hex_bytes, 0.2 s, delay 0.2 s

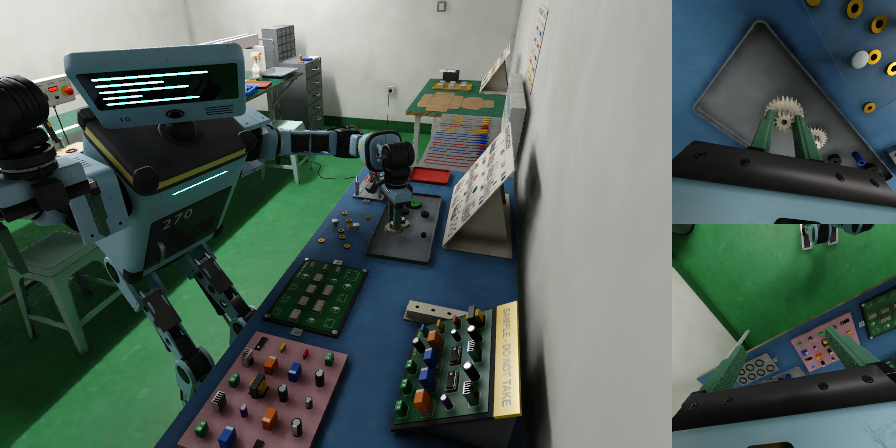R -420 337 525, 0 100 0, 59 0 81, 110. L 158 618 1056, 0 100 0, -26 0 97, 26. Base. Camera 682, -1 51 86, 100 2 0

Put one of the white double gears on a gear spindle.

8008008008008008000007869D07058018036C9FFF800800800
